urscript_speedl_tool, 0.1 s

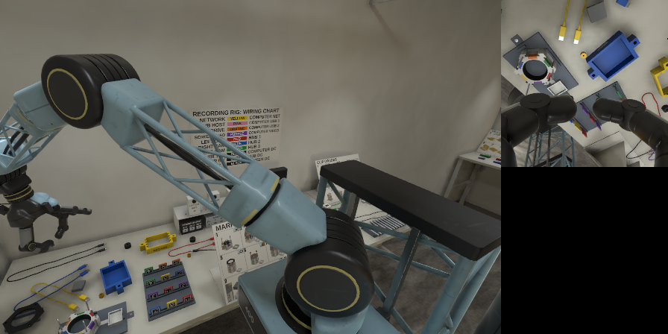R -601 547 619, 17 98 13, 9 -15 98, 14, tips 0 -20 158, 30 124 157, 0 18 160, -30 125 157. Base. Camera 1636, 2 39 92, 100 -5 0

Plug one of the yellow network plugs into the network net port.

speedl(in_tool([0.000, 0.000, 0.000, 0.00, 0.00, 0.00]), a=5)
rq_move(230)
set_thumb([0.000, 0.000, 0.000])
set_index([0.000, 0.000, 0.000])
set_middle([0.000, 0.000, 0.000])
set_ring([0.000, 0.000, 0.000])
set_base([0.049, 0.000, 0.00])
